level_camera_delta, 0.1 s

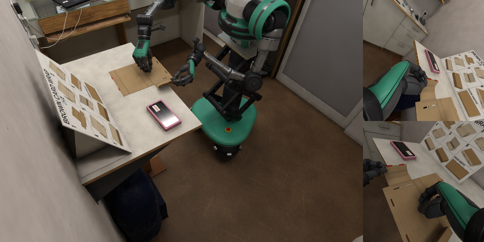R -164 725 951, 21 97 -10, -41 -1 -91, 7, tips 15 36 125, 23 58 125, 6 58 125, -10 40 66, -21 39 60. L -39 716 857, -88 14 -46, -48 -19 86, 0, tips 18 -50 121, 22 -64 125, 6 -59 123, -10 -43 56, -22 -42 51. Base. Camera 1694, 0 77 64, 100 1 0

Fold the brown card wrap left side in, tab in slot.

R499511499501500499513t500500500m502525507l500500500 L494507505461505478500t499482490i499515495m500508496r500500500l501501501 B500500500
